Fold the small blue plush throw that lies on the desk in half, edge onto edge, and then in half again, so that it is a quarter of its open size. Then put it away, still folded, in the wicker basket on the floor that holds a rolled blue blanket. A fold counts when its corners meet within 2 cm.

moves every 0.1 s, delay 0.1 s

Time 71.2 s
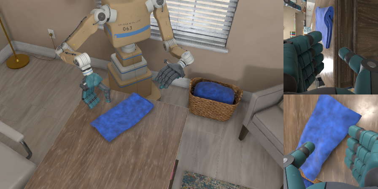C547 R442810524533585459410541511077t500447680i543550683m514550683r486550683l457550683e379790610 L538829577431531434510594534037t500533680i543470683m514470683r486470683l457470683e560835696

R523498502502481515500
R524504499502481514500 L500498501
R524508498503480513500
R524509498504480513500
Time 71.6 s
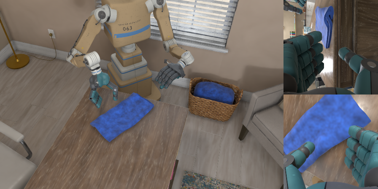C547 R452812523524592469403521485077t500447680i543550683m514550683r486550683l457550683e399794601 L538829577431531434510594534037t500533680i543470683m514470683r486470683l457470683e559835696

R524509497504480512500
R525510497504480511500
R525510498504480512500
R524509498504480512500
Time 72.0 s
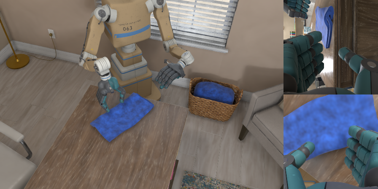C547 R462817521516597483410506456077t500447680i543550683m514550683r486550683l457550683e420792596 L538829577431531434510594534037t500533680i543470683m514470683r486470683l457470683e559836696

R522508498503482510500
R519507499502485509500
R515506499502487508500
R512504500501489506500
